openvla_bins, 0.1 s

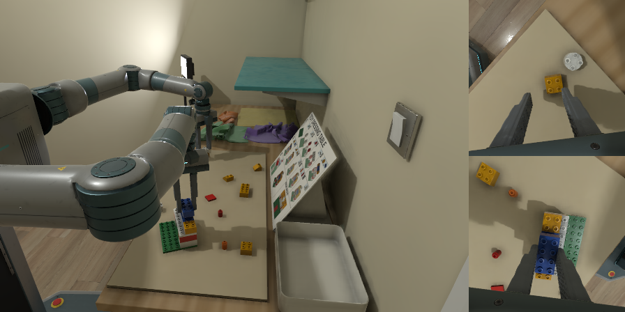R -137 144 834, -1 90 44, -95 12 -28, 31. L -138 -35 1304, -2 90 43, 67 -30 68, 51. Base. Camera 1384, 2 -90 -44

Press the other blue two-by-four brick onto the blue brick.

128 128 128 128 128 128 0 128 128 130 128 128 128 102 128 128 128
